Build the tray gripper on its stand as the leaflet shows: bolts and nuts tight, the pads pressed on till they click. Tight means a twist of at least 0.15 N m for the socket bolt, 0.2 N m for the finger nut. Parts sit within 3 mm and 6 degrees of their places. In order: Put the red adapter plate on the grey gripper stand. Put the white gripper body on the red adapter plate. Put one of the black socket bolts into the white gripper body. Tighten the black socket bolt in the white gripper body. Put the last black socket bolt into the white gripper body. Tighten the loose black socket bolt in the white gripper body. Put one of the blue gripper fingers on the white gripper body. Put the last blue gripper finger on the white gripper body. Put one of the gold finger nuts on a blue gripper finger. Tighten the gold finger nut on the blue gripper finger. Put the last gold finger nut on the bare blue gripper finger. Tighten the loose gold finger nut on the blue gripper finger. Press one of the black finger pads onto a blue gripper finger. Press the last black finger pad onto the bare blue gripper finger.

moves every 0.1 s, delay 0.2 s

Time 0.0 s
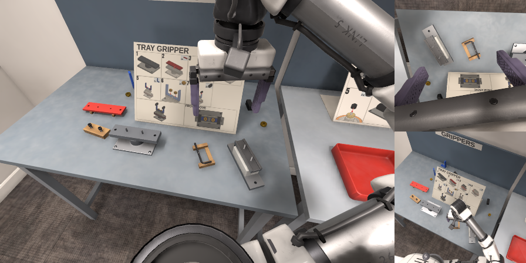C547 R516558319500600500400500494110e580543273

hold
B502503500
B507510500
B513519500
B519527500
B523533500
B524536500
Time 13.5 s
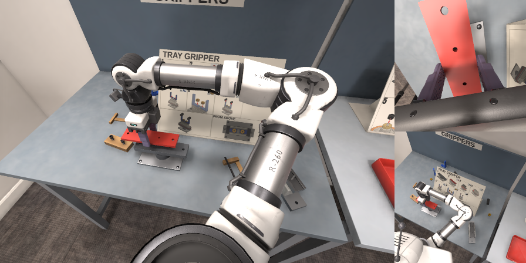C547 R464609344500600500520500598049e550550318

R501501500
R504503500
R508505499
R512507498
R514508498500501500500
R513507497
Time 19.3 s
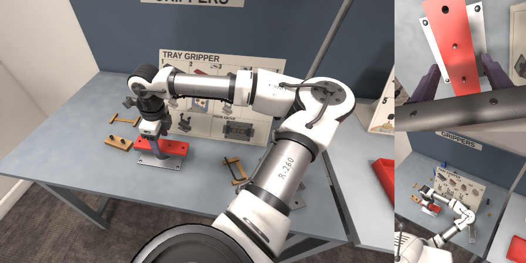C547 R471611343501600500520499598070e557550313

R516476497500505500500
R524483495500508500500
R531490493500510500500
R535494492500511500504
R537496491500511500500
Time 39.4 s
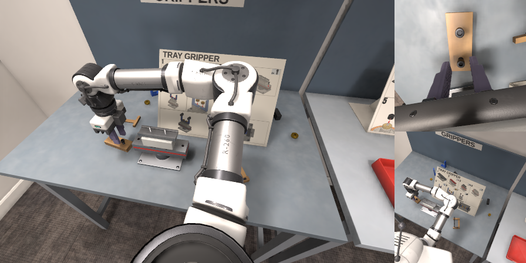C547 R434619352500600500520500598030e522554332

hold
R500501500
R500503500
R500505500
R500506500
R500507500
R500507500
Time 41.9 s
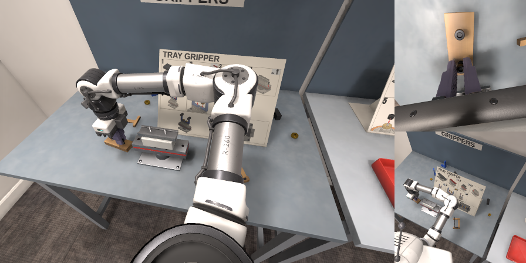C547 R434621352499600500520500598012e522555333

R499481500
R500478499
R501477499
R504477499
R507480498500500499500
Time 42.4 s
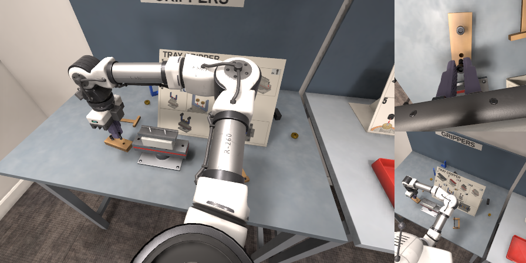C547 R434611352499600500520500598012e522550331

R513485496
R518490495
R522495494
R525497493
R524498493
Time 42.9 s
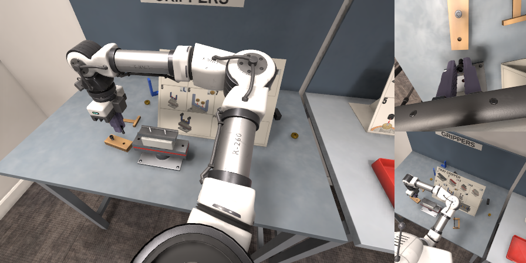C547 R443604350500600501520499598012e529546328

R521499493
R515500495
R509500498
R505501499
hold
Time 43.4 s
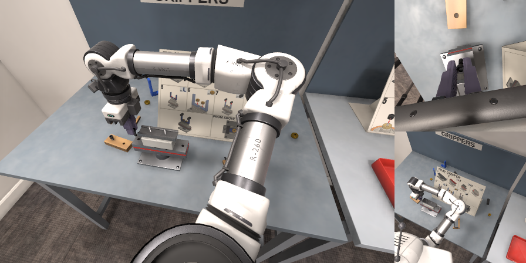C547 R451603347500600501520499598012e538546324

R500500500
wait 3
R500501500
R500503499
R501504499
R501504499
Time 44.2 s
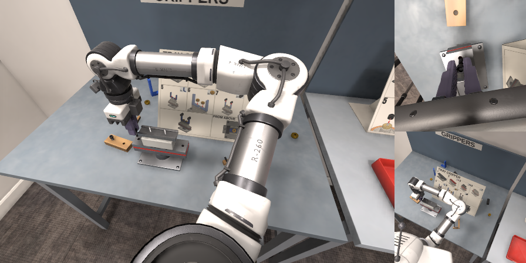C547 R451604347500600500520500598012e539546324

R501504499
R500504500
R500503500
R500502500499499500500
R500502500
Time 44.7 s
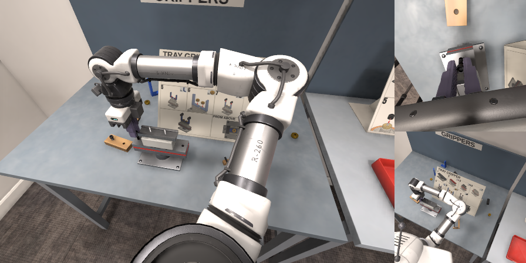C547 R452606347500600500520500598012e539547324

R500503500500500500500
R500503500
R500503500
R500504500
R500504499
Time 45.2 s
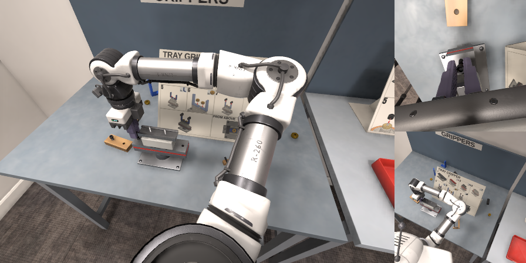C547 R452608347500600500519500598012e539548324

R500504499
R500504500
R500504501
R499504500
R499504500
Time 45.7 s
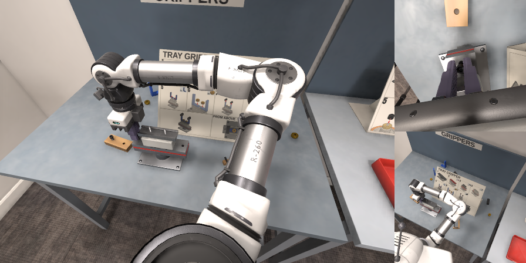C547 R452610347500600500519500598012e539549324

R500504500
R500504501
R500504500
hold
R500502499
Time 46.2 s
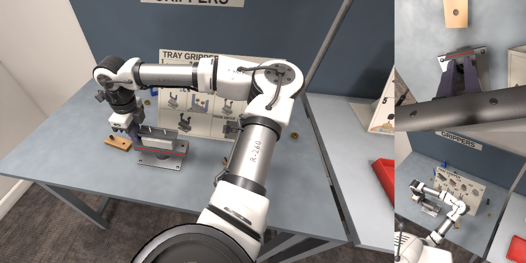C547 R451612347500600500519500598012e539549325

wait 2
R500502500500508500500
R500503500500516500500
R500503500500520500500
R500502500500520500500
R500502501500520500500
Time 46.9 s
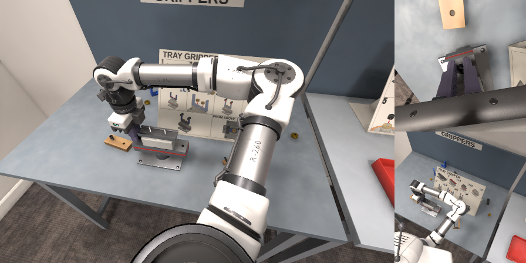C547 R452612347500600500537500593012e539548324

R500502501500519500500
R500502501500512500500
R500502500
hold
hold
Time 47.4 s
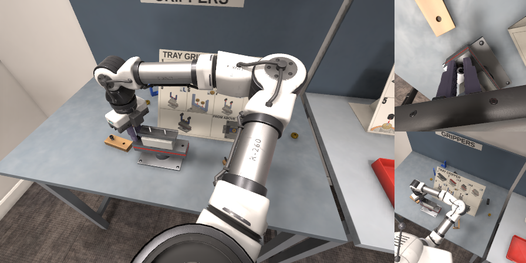C547 R452612348500600500559500581012e539546324

R500500500
hold
hold
hold
R500500500500500500515
R500500500500500500506
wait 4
R500501500500497500500
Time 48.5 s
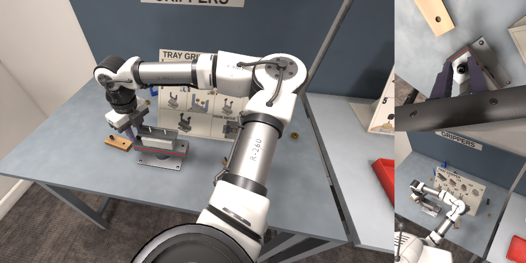C547 R452612347500600500559500581018e539546324

R500502499500490500500
R500502499500484500500
R500501499500481500500
R500500499500480500500
R499500499500480500500
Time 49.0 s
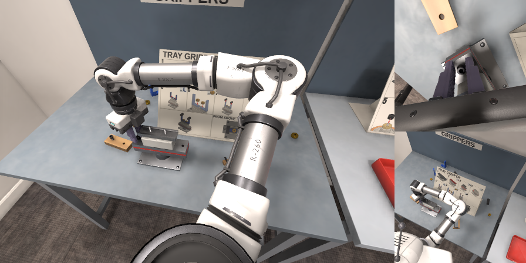C547 R452612347500600500541500591018e539548324

R499500499500480500500
R500500499500481500500
R500500499500481500500
R500500499500481500500
R500500499500480500500
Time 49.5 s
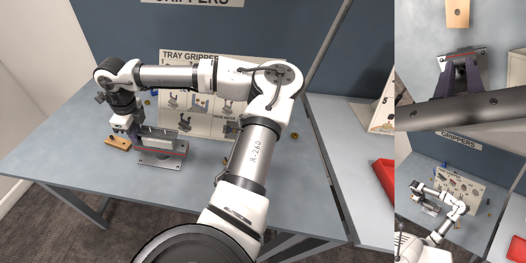C547 R452612347500600500510500600018e539550325

R500500499500480500500
R500500499500484500500
R499500500500491499500
hold
R500500500
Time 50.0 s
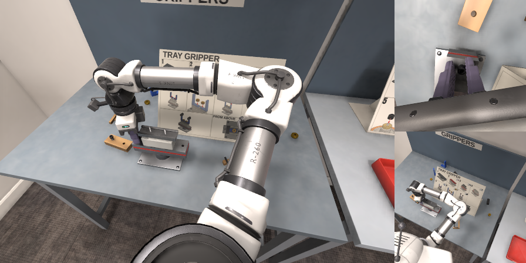C547 R451612346500600500476500597018e539552326

hold
hold
hold
R500500501500500500495
hold
hold
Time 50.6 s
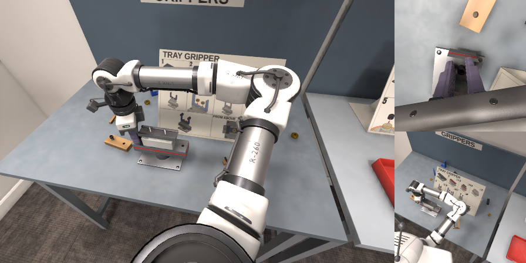C547 R451612346501600500476500597018e539552326

hold
hold
R500500500500500501496
hold
hold
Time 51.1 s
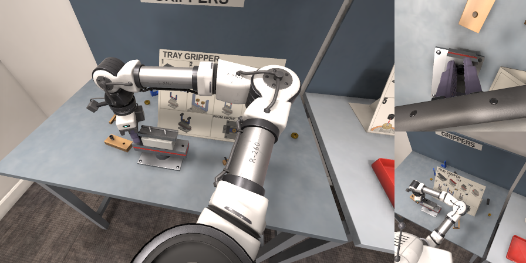C547 R451612346500600500476500597013e539553326

R500500500500502500500
R500500500500509500500
R500500500500516500500
R500500501500519500500
R500500501500520500500
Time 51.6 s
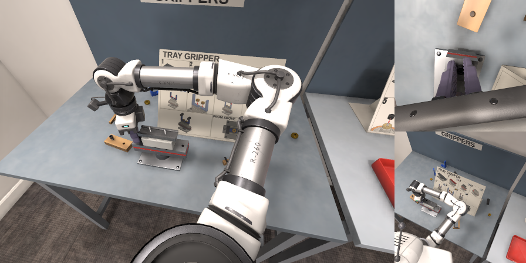C547 R451612346500600500488500599012e539552325

R500500501500520500500
R500501501500520500500
R500501501500520500500
R500501501500520500500
R500501501500520500500
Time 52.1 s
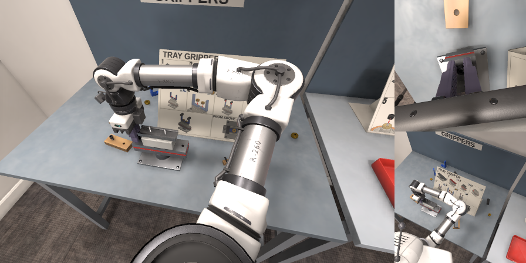C547 R451612347500600500525500597012e539549325

R501501501500520500500
R501501501500519500500
R501501501500518500514
R500501501500512500505
R500501500
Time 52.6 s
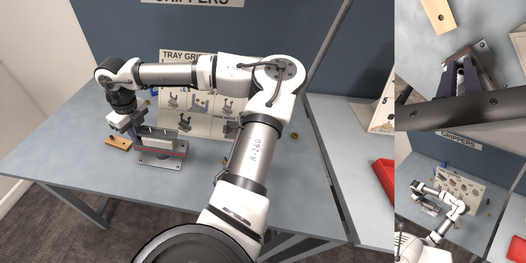C547 R452612348500600500557500582012e539546324

hold
R500501500500499500495
hold
R500501500500499500500
R500501500500492500500
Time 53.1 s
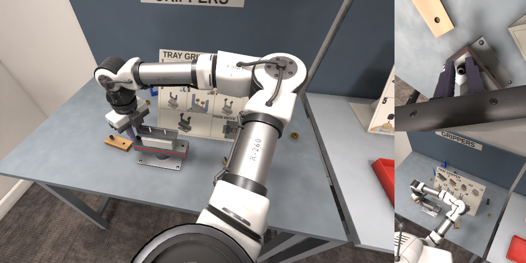C547 R452612348500600500560500580017e539546324

R500501500500484500500
R500501499500480500500
R499500499500480500500
R499500499500480500500
R500501499500479500500
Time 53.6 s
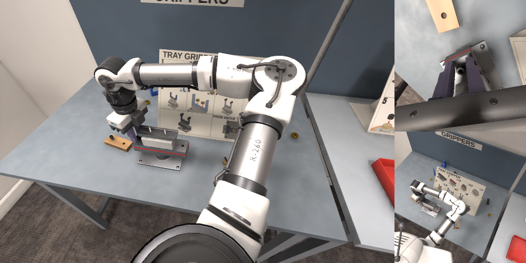C547 R452612347500600500534500594019e539548324

R500501499500479500500
R500501499500480500500
R500501499500480500500
R500501499500480499500
R500501499500481499500
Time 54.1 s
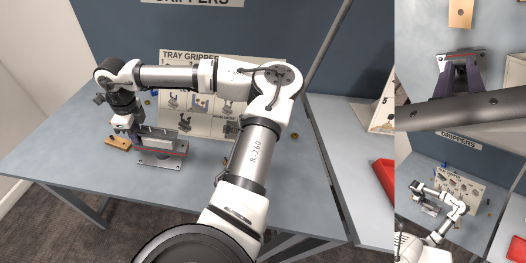C547 R451612347500600500497500600019e539551325

R500501500500482500500
R501501500500488500500
R501501500500496500495
hold
hold
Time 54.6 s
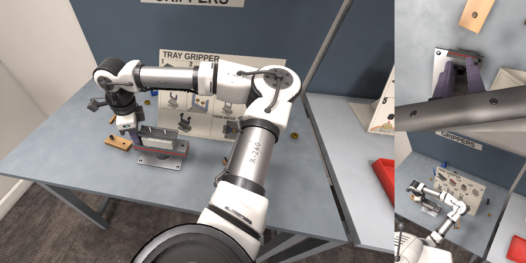C547 R451612346500600500476500597019e539552325

R500501500500500500496
hold
R500501500500500500496
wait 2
R500501500500502500500
R501501501500509500500
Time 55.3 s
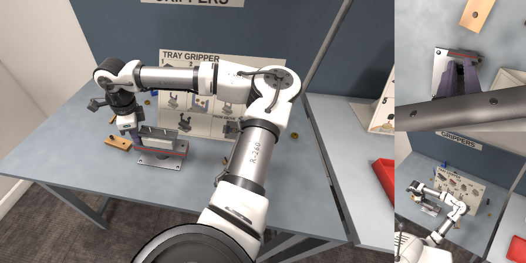C547 R451612346500600500476500597012e539552325

R501501501500516500500
R500501501500520499500
R500501501500521499500
R500501501500521500500
R500501501500521500500
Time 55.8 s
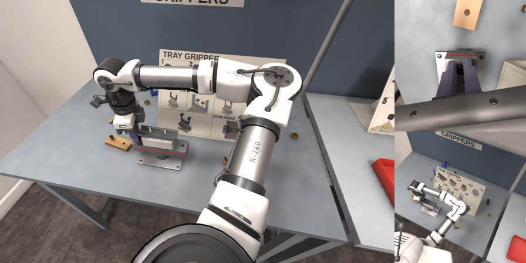C547 R451612347500600500506500600012e539550325

R500501501500520500500
R500501501500520500500
R501501501500521500500
R501501501500521500500
R501501501500520499500
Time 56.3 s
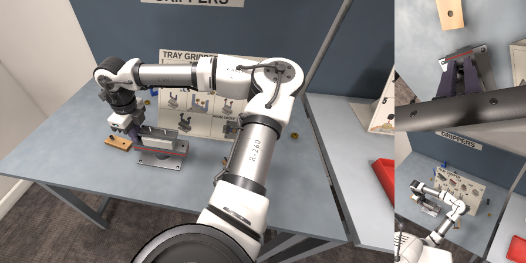C547 R452612347500600500538500592012e539548324

R501502501500519499514
R501502501500512500505
hold
hold
R500502500500500500495
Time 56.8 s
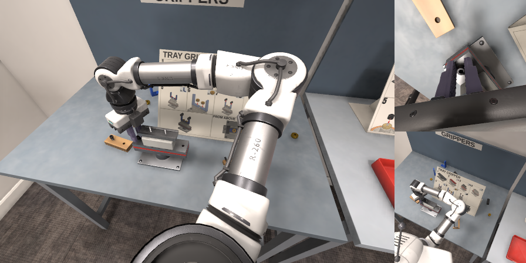C547 R452612348500600500560500580026e538545324

R500502500500500500497
R500502500500499500500
R499502499500492500500
R499501499500484500500
R499501499500480500500
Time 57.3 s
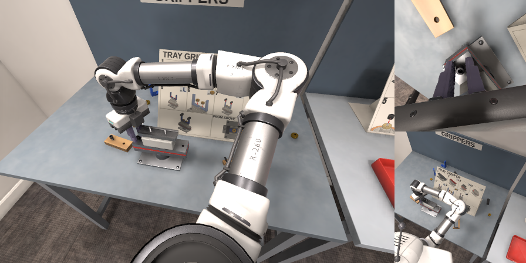C547 R452612348500600500554500584018e539546324

R500501499500479500500
R500501499500479500500
R500501499500480499500
R500501499500480499500e500509503
R500501499500480500500
